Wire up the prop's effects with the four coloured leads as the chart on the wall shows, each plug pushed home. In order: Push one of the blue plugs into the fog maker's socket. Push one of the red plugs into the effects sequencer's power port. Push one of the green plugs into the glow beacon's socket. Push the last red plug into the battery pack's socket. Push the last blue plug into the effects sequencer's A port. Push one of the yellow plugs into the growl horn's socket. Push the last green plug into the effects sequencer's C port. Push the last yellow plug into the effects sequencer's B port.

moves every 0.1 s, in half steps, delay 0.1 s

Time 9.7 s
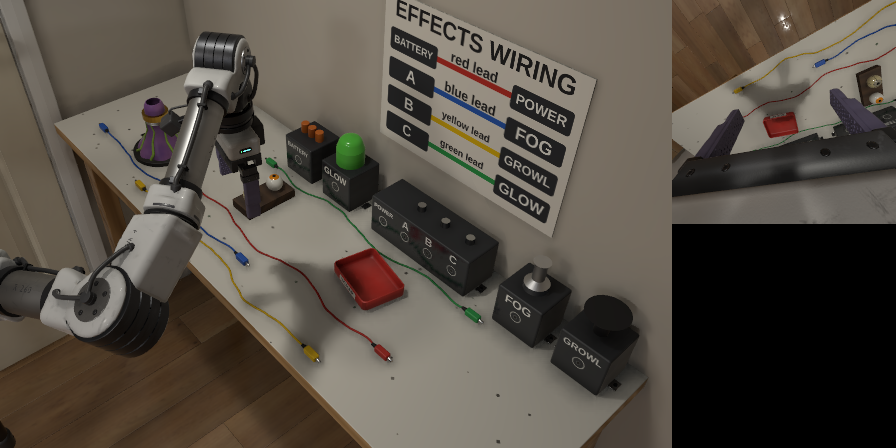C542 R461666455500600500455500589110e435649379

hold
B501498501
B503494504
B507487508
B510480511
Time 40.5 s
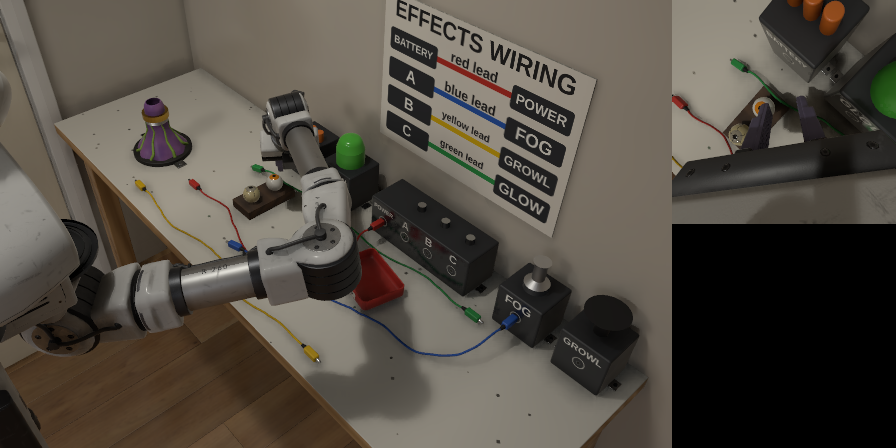C542 R473710533493587549599500514033e495661413

R423522578502446499500
R430538574500452500500
R449544558500466500500
R465538539502480499504
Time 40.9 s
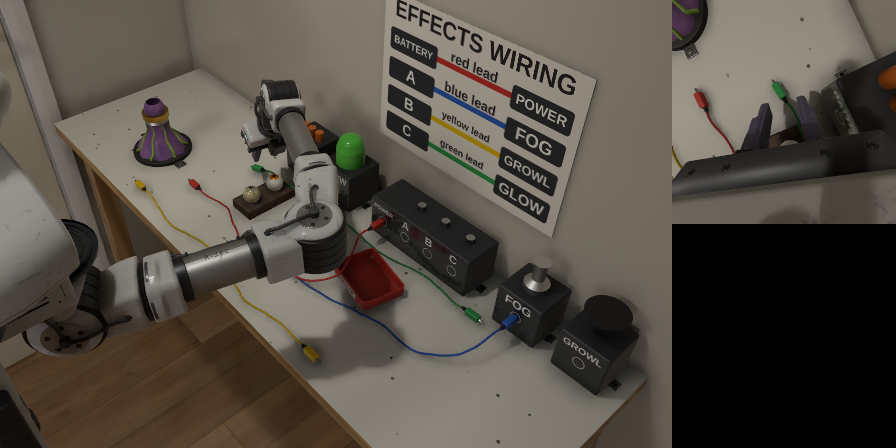C542 R458715549476587543587500549033e491669433

R482522517503490501500
R494508506
R500500500500500500500
R500500500500502500497
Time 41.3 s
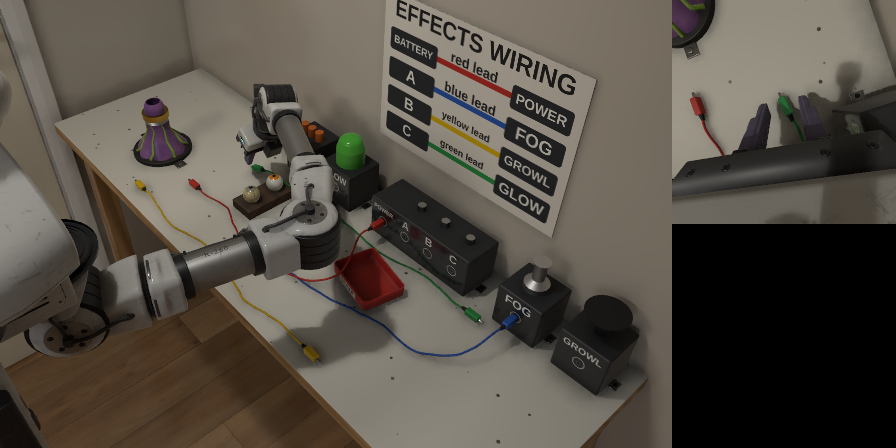C542 R455719552473586542584500554037e489673439

hold
R500500500500500500500
hold
hold
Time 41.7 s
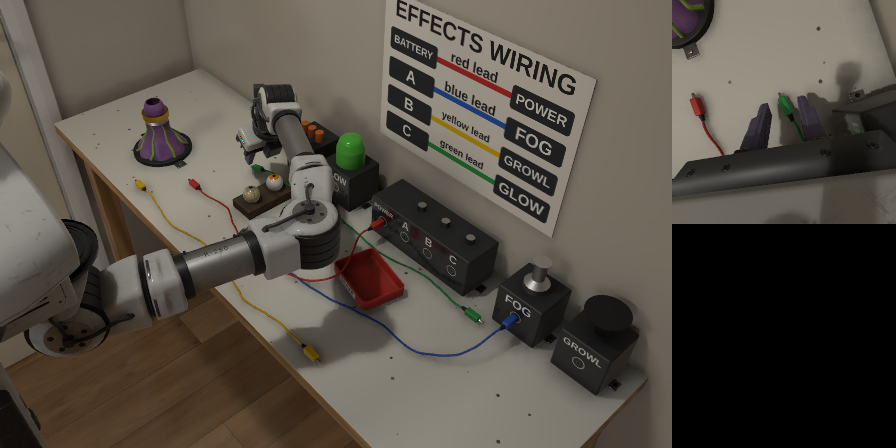C542 R455720552473587542584500554034e489673439

hold
R499518498500498500492
R498534497500496500500
R498540497
R499532498
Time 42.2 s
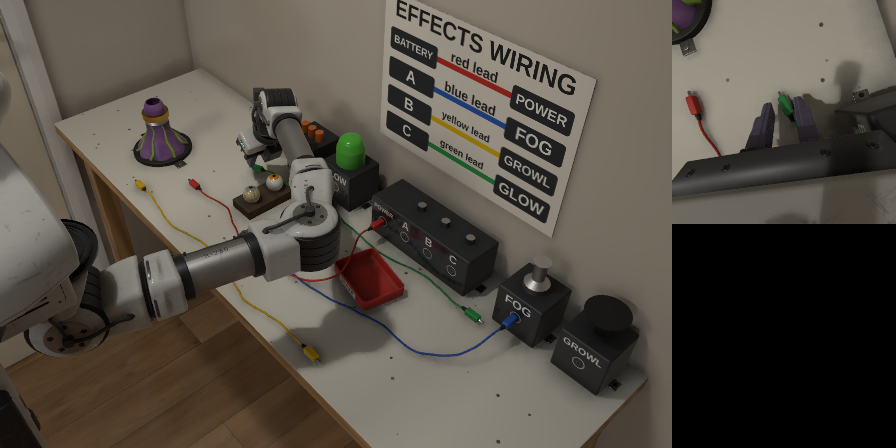C542 R454723552472587542583500555026e489674439

R499522498
R500514500500500500474
hold
R500502500
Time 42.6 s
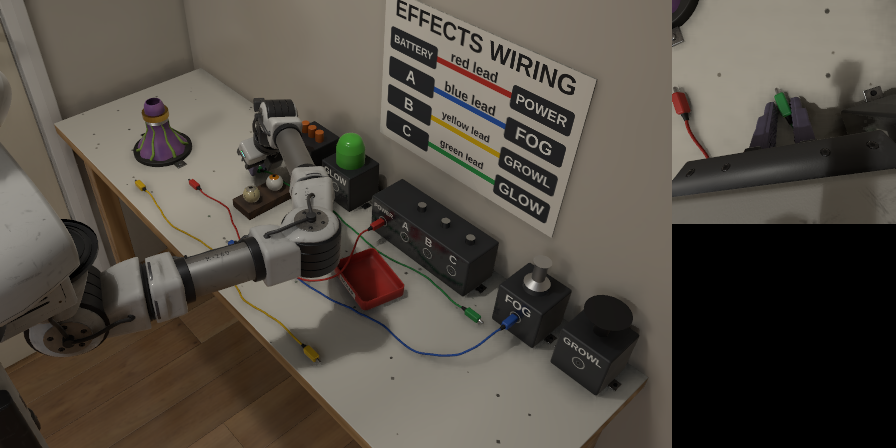C542 R454728552472587542583500556013e489677439

hold
R500498500
R500484500
R500466500
R500454500
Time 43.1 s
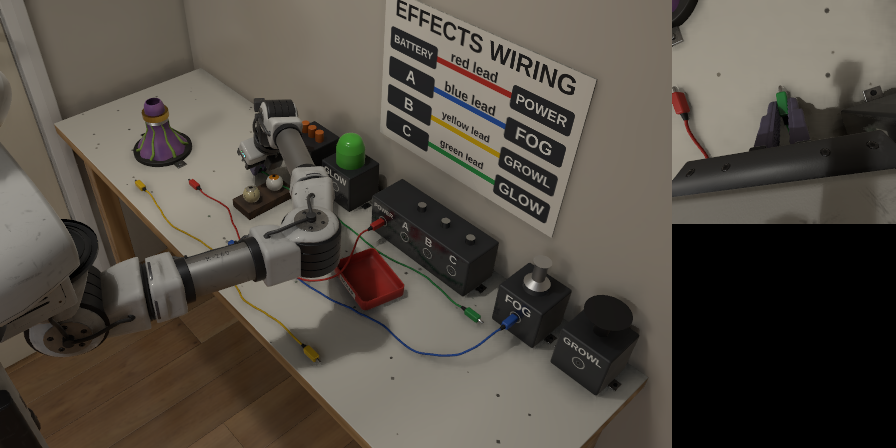C542 R454727552472587542583500556012e489676439

R500456500
R500472500
hold
hold
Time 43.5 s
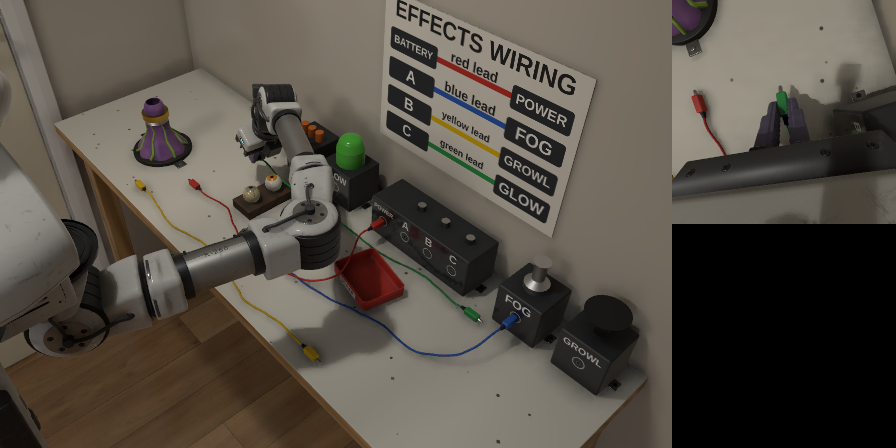C542 R454719551472587542583500556012e489672439

hold
R506488490500510500500
R511474475500520500500
R519456461500532500500
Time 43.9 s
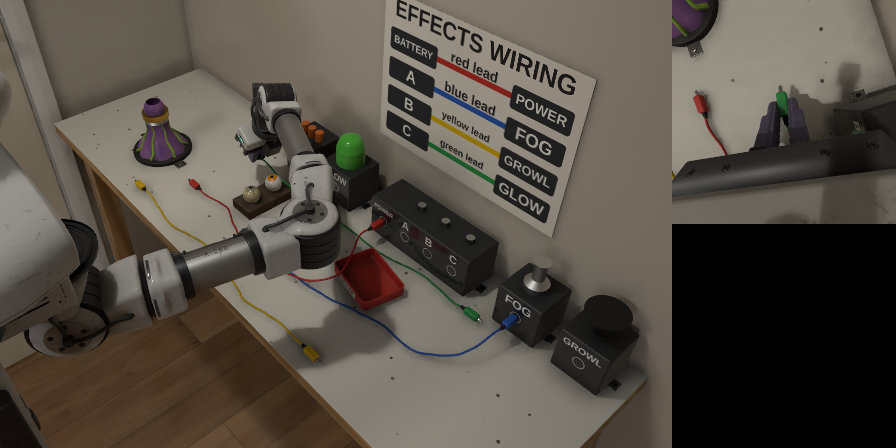C542 R454718551473587542584500554012e489671438

R523448452500542500500
R523446445500550500500
R522452443500554500500
R527458447498554501500
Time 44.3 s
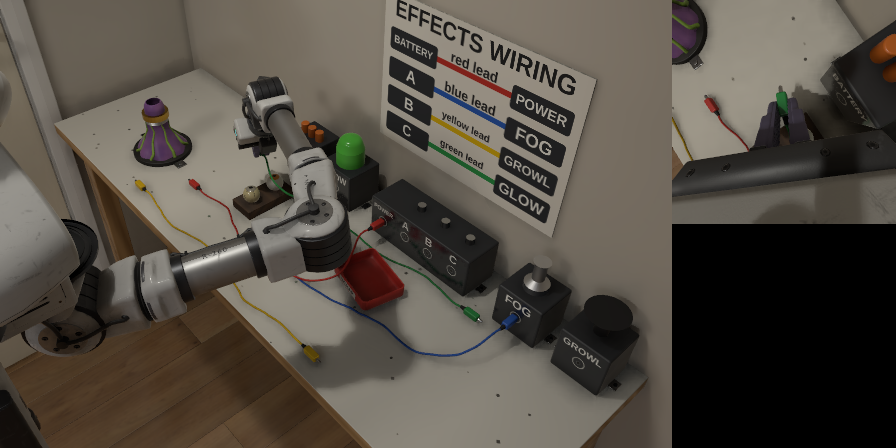C542 R459708541487586548596500527012e493661426

R532464451498554501500
R538478450498554501500
R542494449500554500500
R549514457500554500500e498482473
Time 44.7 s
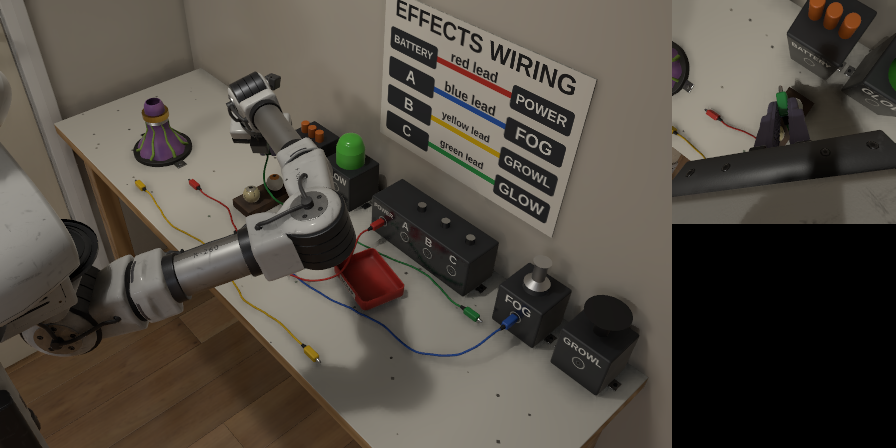C542 R465701531506587550599500489012e493650416

R552532467500554500500
R554544470498554501500
R557546471500554500500
R557550471499552498500
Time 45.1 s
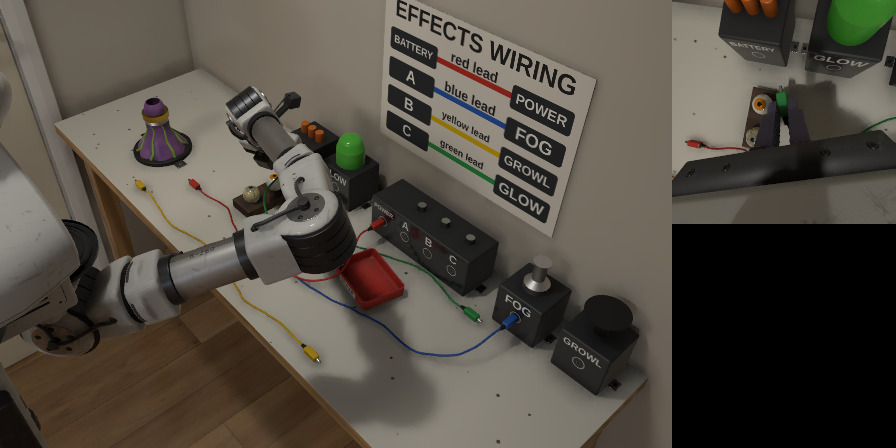C542 R476706523524587544588500452012e492647412

R556554474499548498500
R553544487500534500500
R544528500500518500500
R525512504
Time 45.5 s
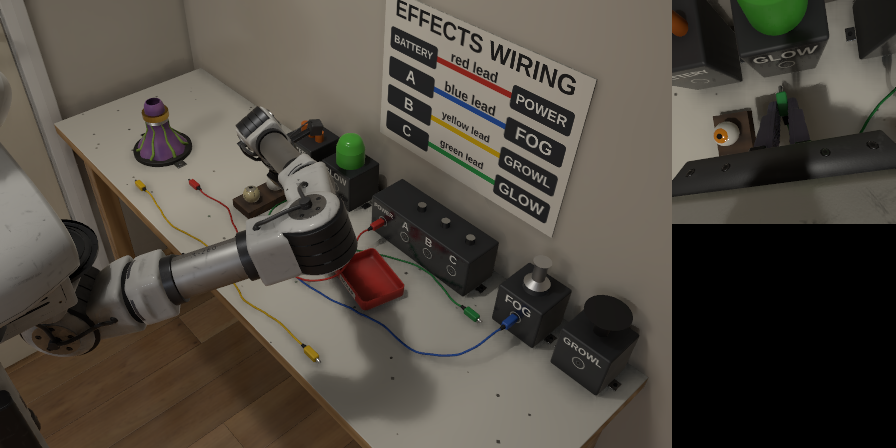C542 R487716518537587534567500426012e493649413

R508504502
R500500500500500500500
hold
hold
hold
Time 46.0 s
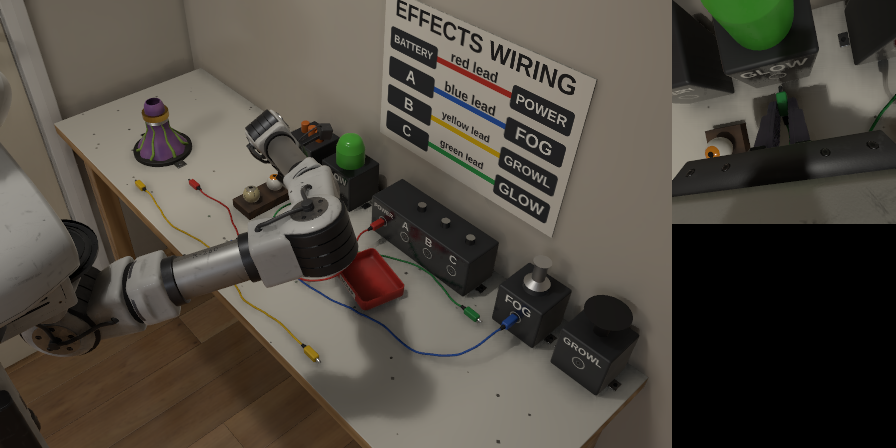C542 R491718518538587532565500424012e493651414

R500500500506500494500
R500502500512500486500
R501506502515500482500
R501506502513500483500
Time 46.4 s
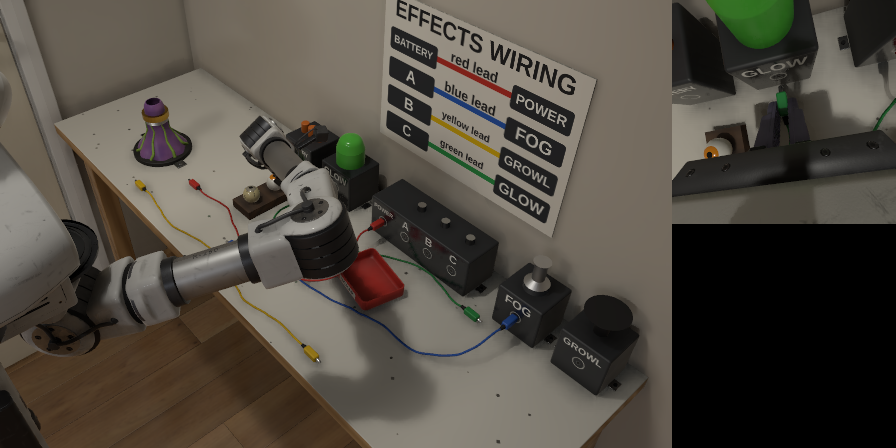C542 R491718518543582537565500424012e493651413

R501504502510500489500
R500500500
hold
hold
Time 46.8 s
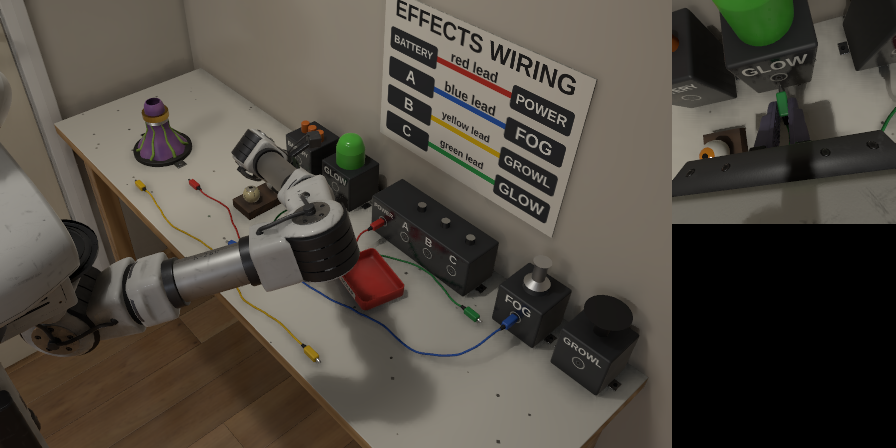C542 R491719519548577542565500424012e494651412

R506500506
R512500509
R514502512
R514502512
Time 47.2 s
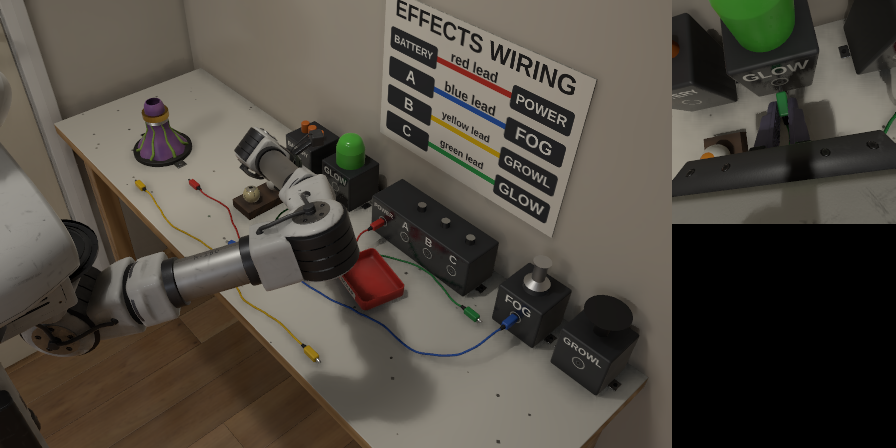C542 R492719520548577542565500424012e494652413

R516500511
R516500511
R516500511
R516500511
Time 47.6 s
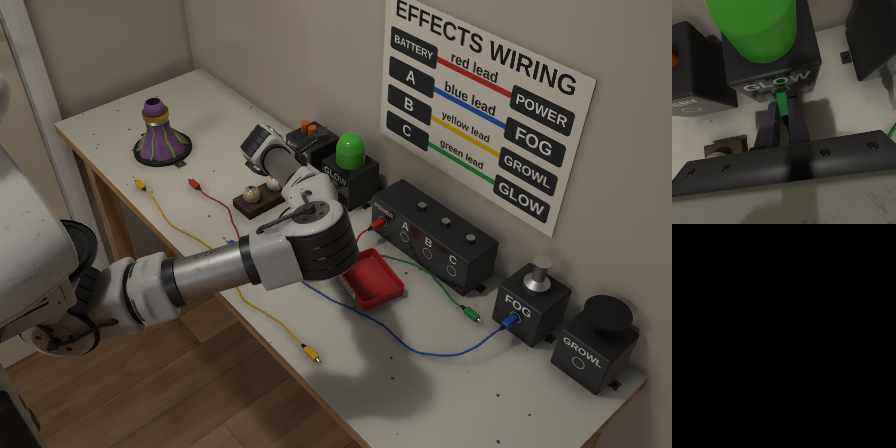C542 R494719521548578541565500424012e494652414

R512500509
R510500508
R505500504
R499500498
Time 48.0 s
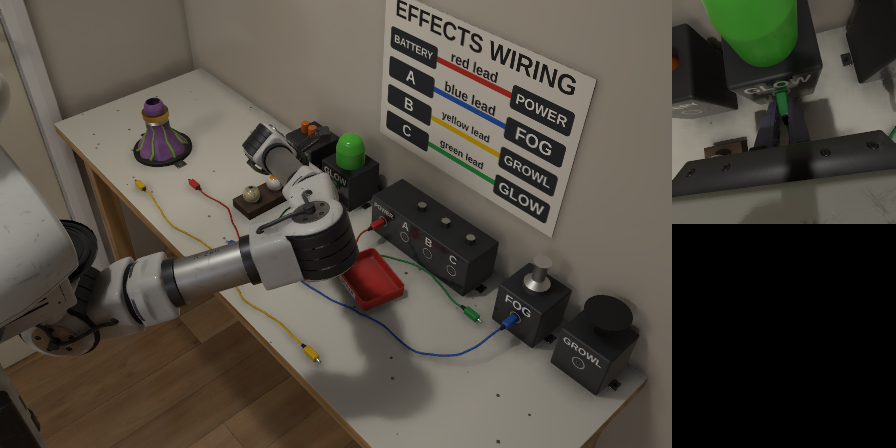C542 R495719522548578541565500424012e494653414

hold
R499500498
R499500498
hold
R499500498500500500514
R499500498500500500512
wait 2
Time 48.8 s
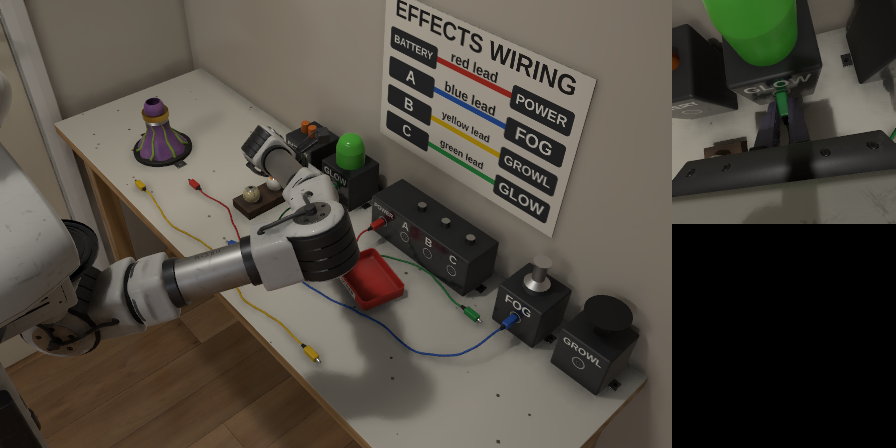C542 R495719522548577542565500424012e494653413

hold
hold
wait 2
R497498499
R489484493
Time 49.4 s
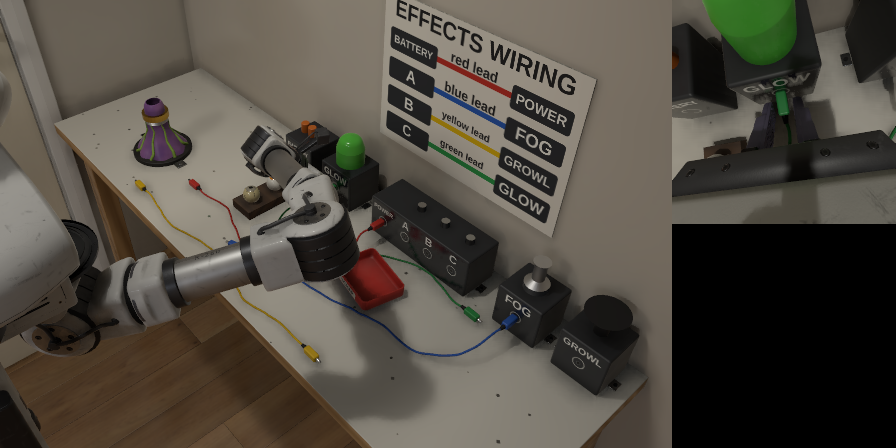C542 R495719521548577542565500424024e494653413

R475468489498496501500
R448458494498480501504e492466486
R423456504497462502500
R412470512495450503500
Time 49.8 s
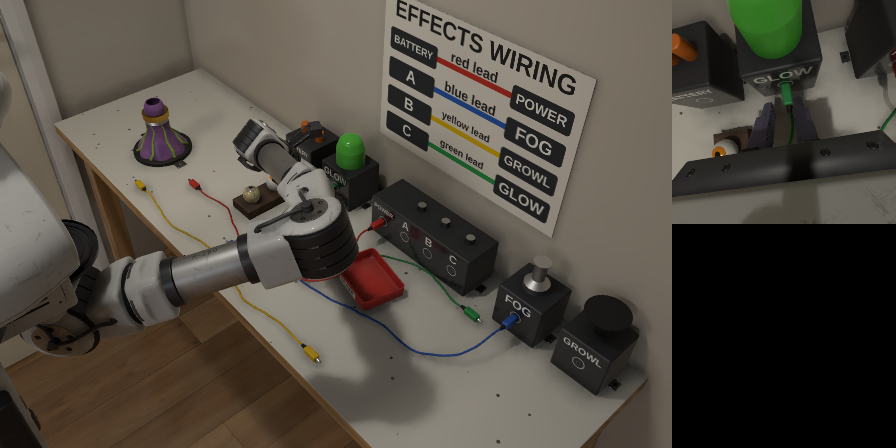C542 R489714520546577544569500428024e493649411

R413486521495446503500
R419496525495446503500
R422500525495446503500
R423500523495446503500
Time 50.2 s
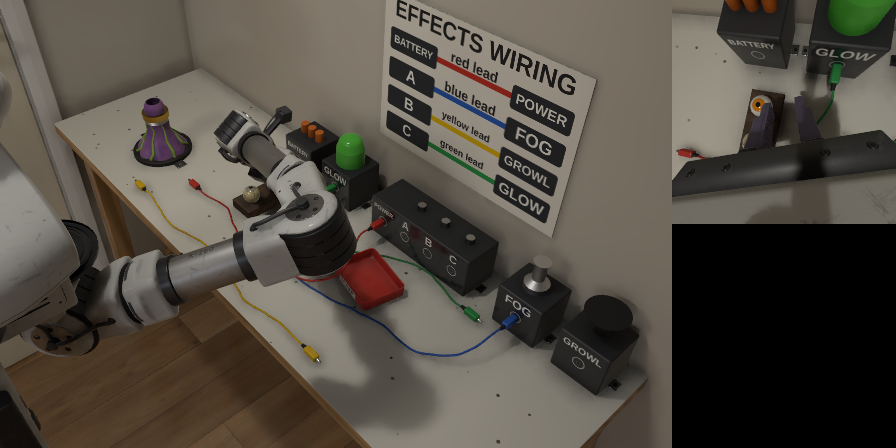C542 R473710523529580553589499454028e492647411

R424502521495446503505
R425502523495446503500
R424500524496446500503
R424500524495446499500
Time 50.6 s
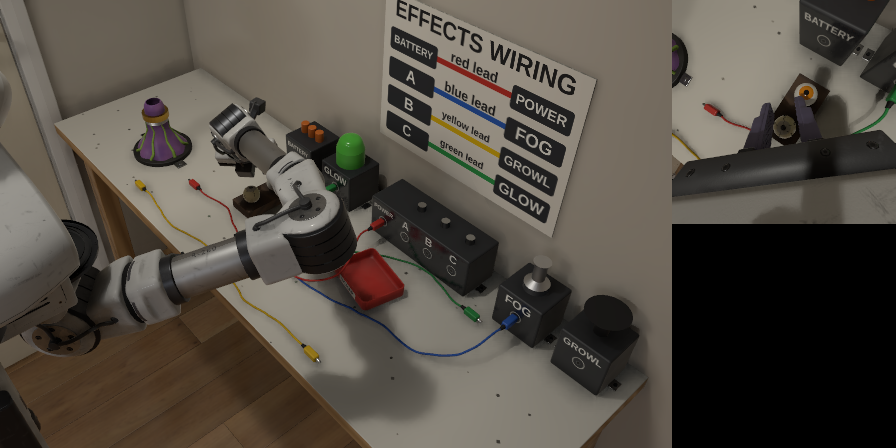C542 R455710529503582557600500496033e493649414

R423502523495446499500
R421508524495446499500
R418516523495446499503
R417528521495448499500
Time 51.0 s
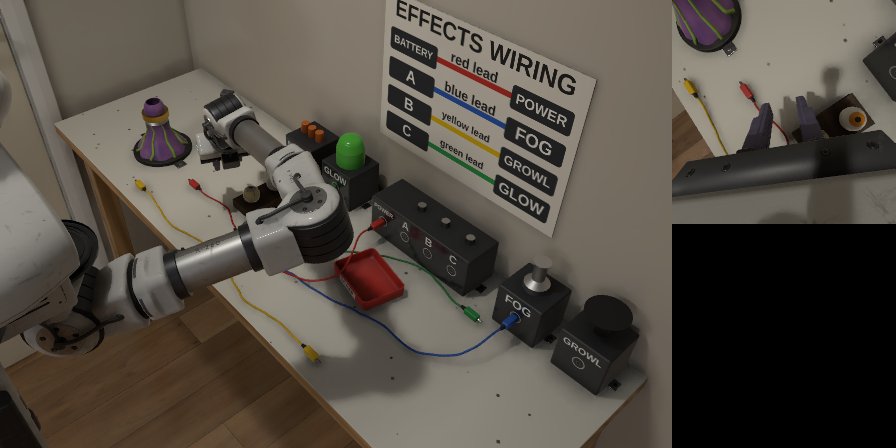C542 R439710534482585550594499534031e492654424

R422536521496452498500
R438538518497462499500
R459534513497476499500
R481520507
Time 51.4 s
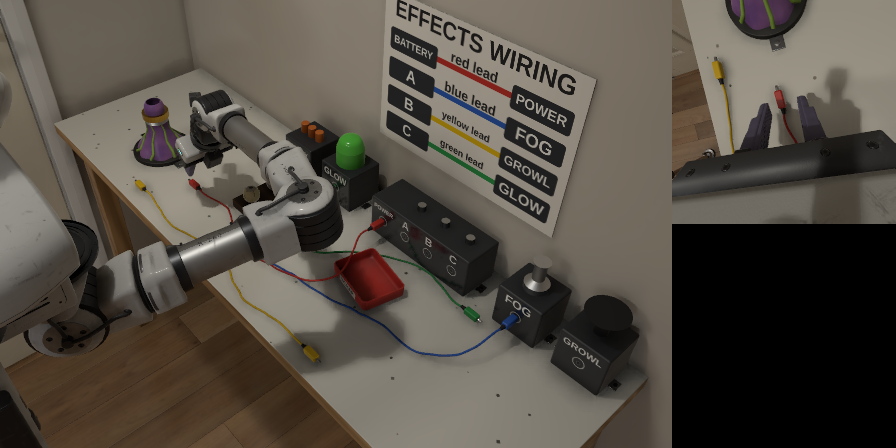C542 R423717538468586539577500563034e489662438

R492506502
R500500500502500499500
hold
R500500500500500500500
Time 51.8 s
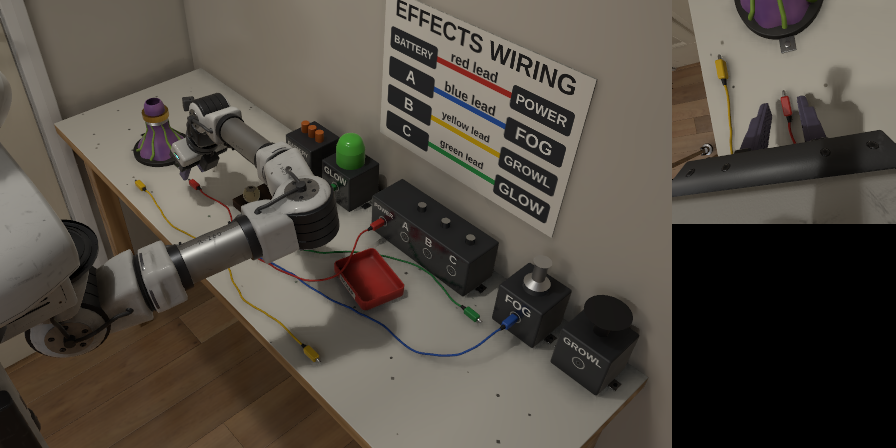C542 R421719539467587537574500567034e488663440

R500502500500500500486
R499516498
R501532497500498500500
R501538497
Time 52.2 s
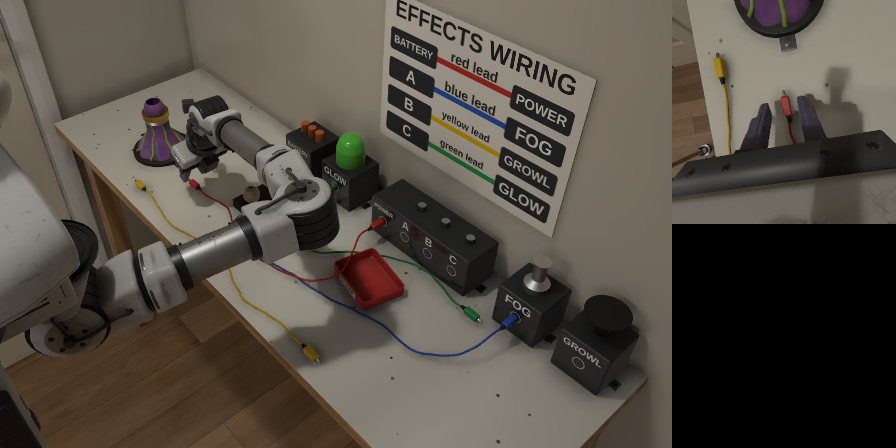C542 R420722538467587537574500567033e488664440

R502534499
R500524500
R500514500500500500480
hold
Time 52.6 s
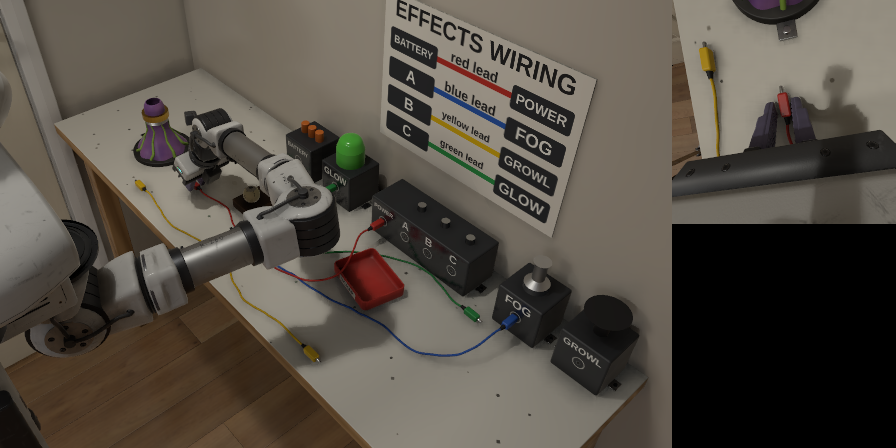C542 R421728538466587537574500568013e488667440

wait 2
R500500500
R499486498
R499468498
R500454500
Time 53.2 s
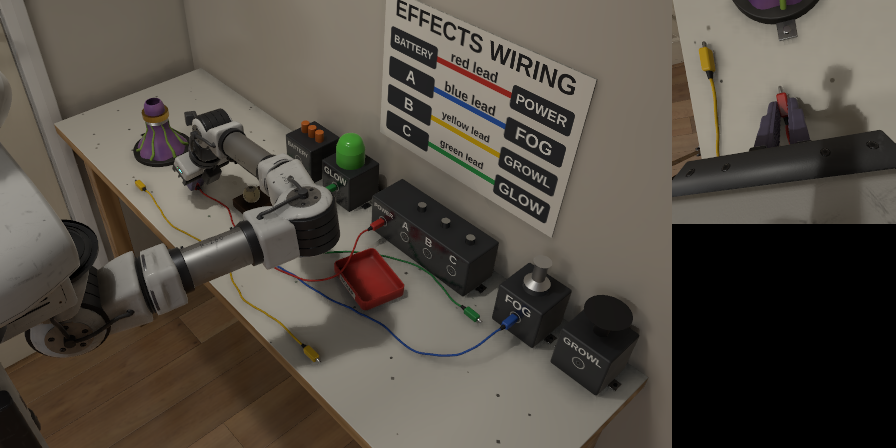C542 R421727538466587537574500568012e488667440

R499454503
R499470503
hold
hold
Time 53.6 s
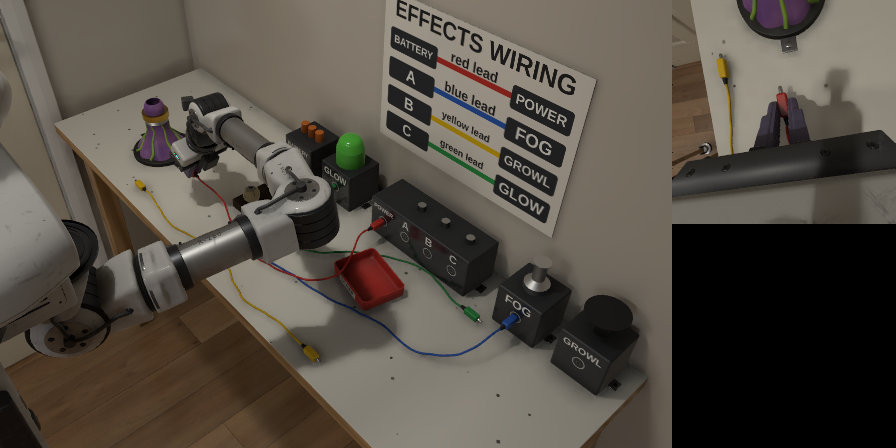C542 R420719539467587537574500568012e488663440

hold
hold
hold
R516496504500510500500
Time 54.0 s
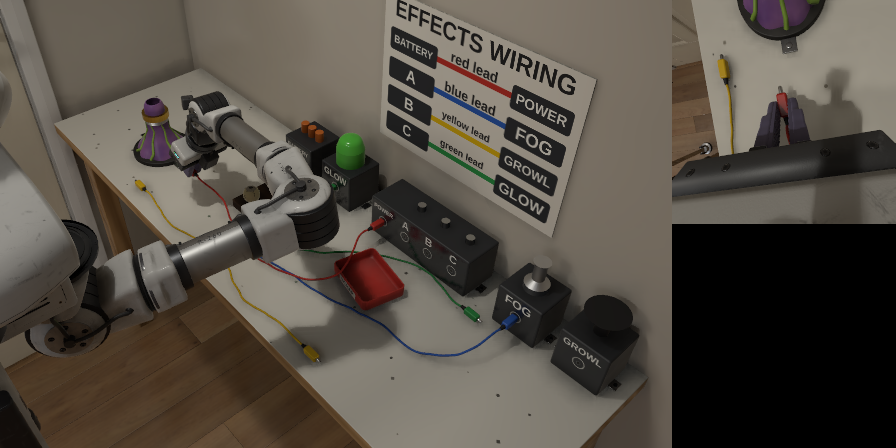C542 R420719539466587537574500568012e488663440

R532494511500524500500
R551490519500538500500
R560488523500548500500
R566486521500556500500
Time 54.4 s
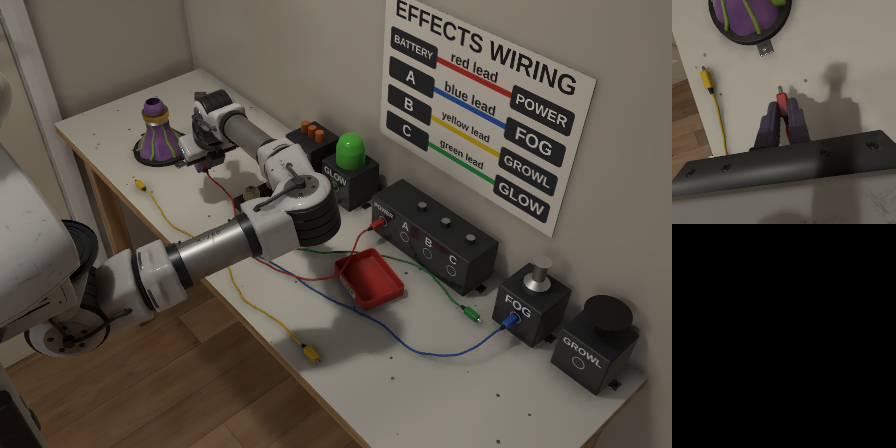C542 R428717541474587543585500552012e488660438

R565486520500558500500
R561484517500558500500
R558482512502558499500
R557478506501560497500
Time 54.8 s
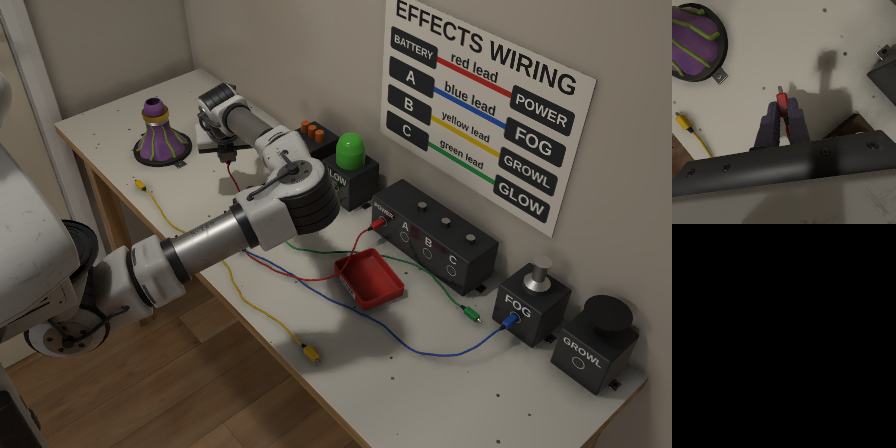C542 R441714545493587549599500513012e487652437

R557476501499560498500
R556474492500558500500e492480502
R555478486500558500500e500498500
R556492481500560500500e499500503
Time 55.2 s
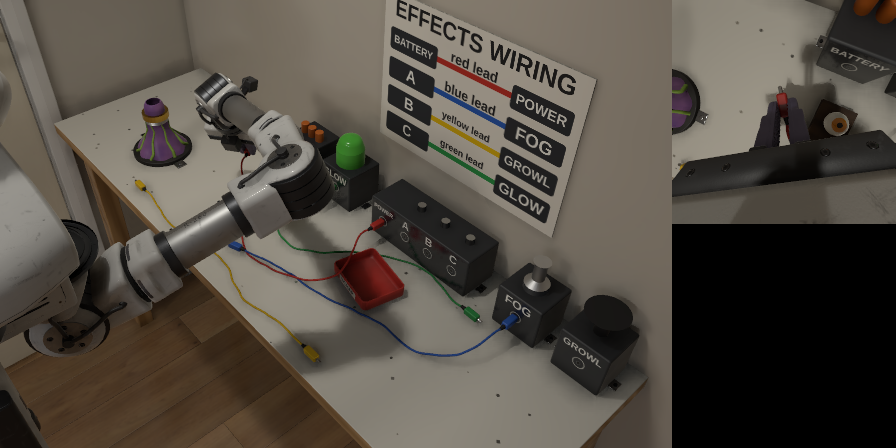C542 R453709545515587548596500471012e485645437

R556510481500560500500e495494508
R553534483500556500500
R548548490500552500500
R542546501499538498500
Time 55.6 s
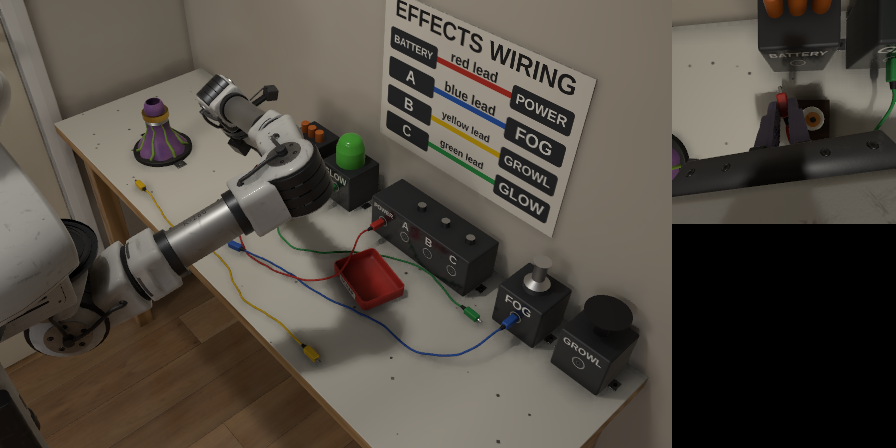C542 R464713541532587538576500435012e485645438

R535532507499522498500
R522514506500510500500
R508504502
hold
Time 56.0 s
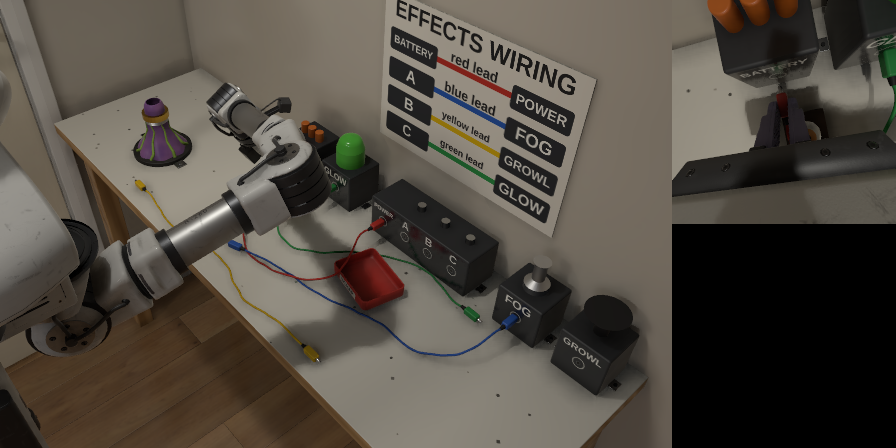C542 R471718542538587532565500424012e484649442

hold
R500500500
R501500502
R507500508
R510502513
R514502515
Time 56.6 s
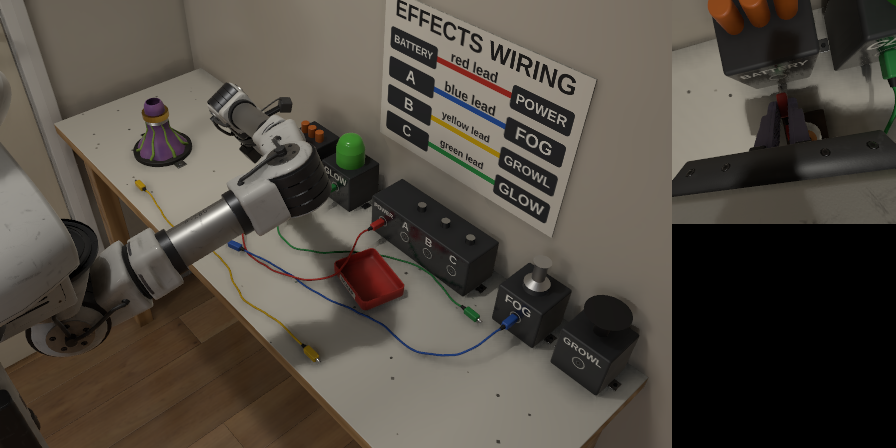C542 R471718543538587533565500424012e484649442

R513500513
R514498512
R515498514
R515500517
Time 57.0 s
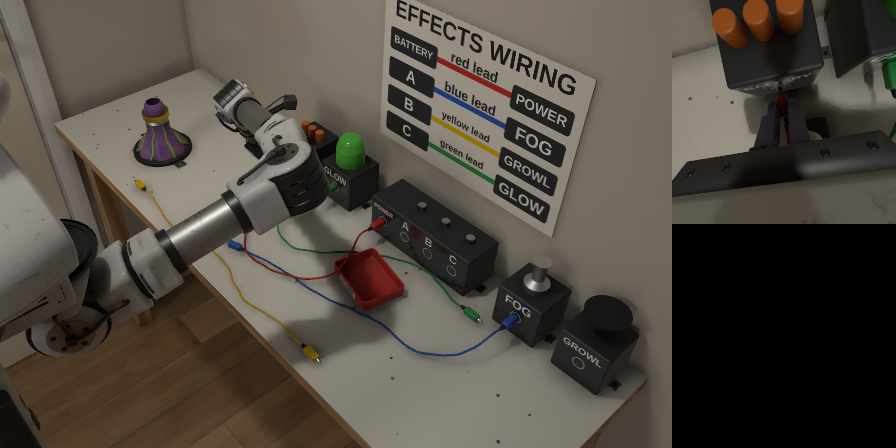C542 R473718545538587532565500424012e483650443

R514500515
hold
R508500509
R502500503
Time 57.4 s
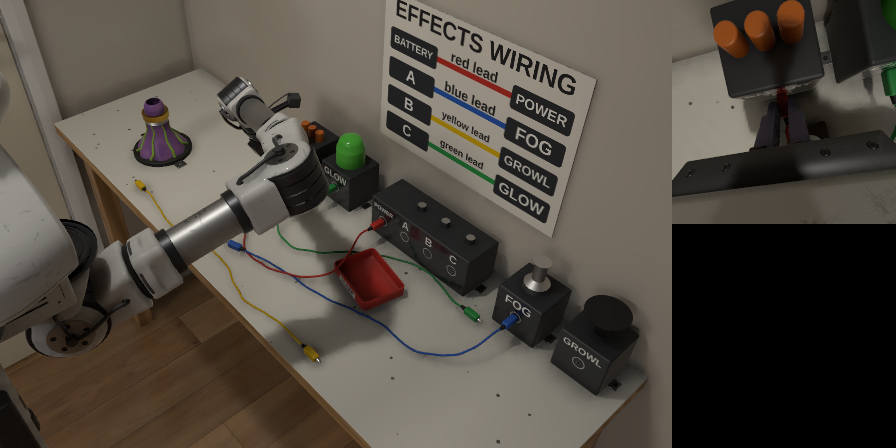C542 R474718546538587531565499424012e483650444

R497500499
R495500499
hold
hold
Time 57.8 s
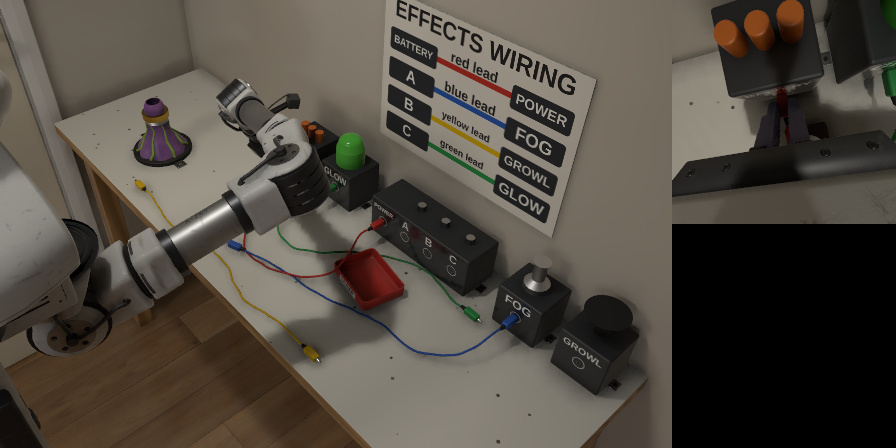C542 R474718546538586532565500424012e483650443

R495500499500498500515
R495500499500498500512
hold
hold
hold
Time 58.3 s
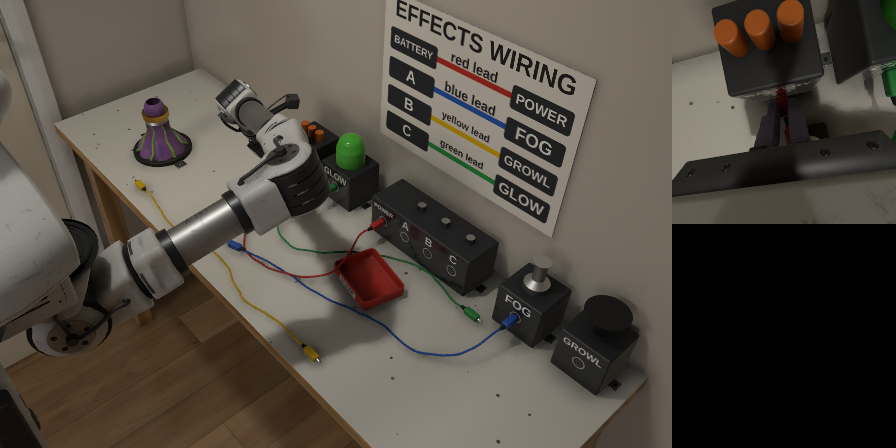C542 R474718545539586533565500424014e483650443

hold
R497492495
R488478484
R479466468500488500500
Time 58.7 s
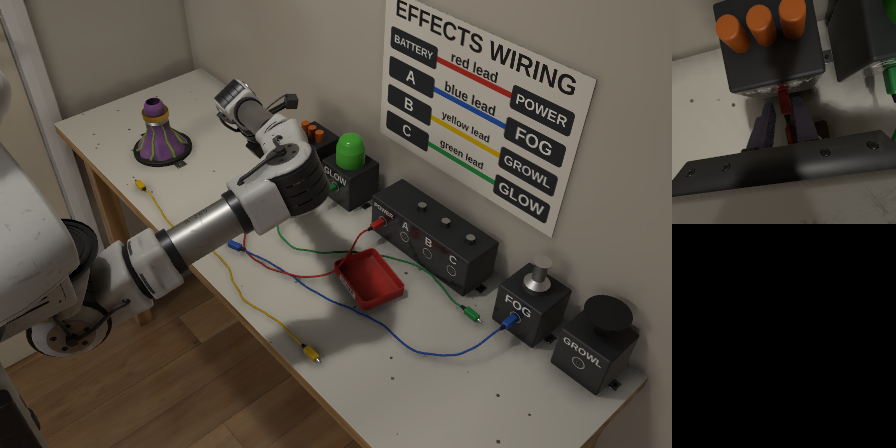C542 R473718545538586533565500424024e483649443

R472464456500468500500
R469470448500452500505
R469480444498446501500
R474490444498444501503
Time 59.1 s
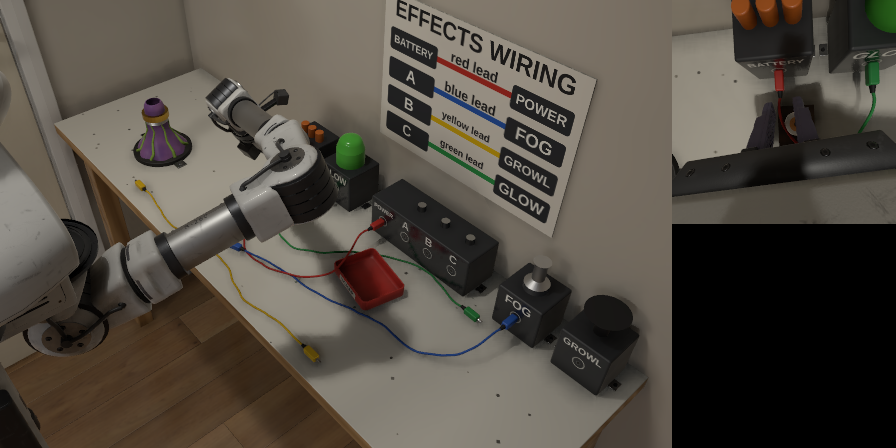C542 R468711537531586540579500439024e487645432

R475496445500442500500
R478500448501442502504
R477500449499444503500
R478500450498444501500
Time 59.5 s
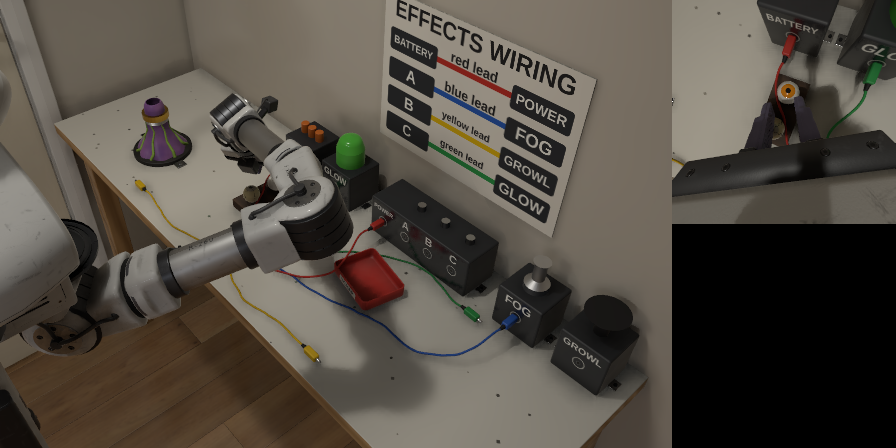C542 R463710525513586549597500475027e492646415

R478500450500444500500
R478500450500442500503
R478502450500442500500
R477502449500444500500
